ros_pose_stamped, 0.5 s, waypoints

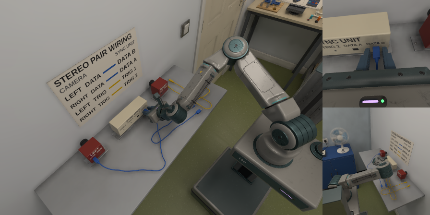R 314 -550 61, 11 -81 -58, -99 -13 0, 26. Base. Camera 630 -76 821, -40 -46 -80, -72 70 -4
pose: {position: {x: 0.3141, y: -0.5499, z: 0.0606}, orientation: {x: 0.668, y: -0.586, z: 0.346, w: 0.302}}
gripper: {position: 0.0259}
base: {forward: 0.0000, left: 0.0000, turn_left: 0.000}

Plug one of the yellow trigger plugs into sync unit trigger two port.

pose: {position: {x: 0.2947, y: -0.5334, z: 0.1056}, orientation: {x: 0.733, y: -0.510, z: 0.369, w: 0.258}}
base: {forward: 0.0001, left: 0.0000, turn_left: 0.000}
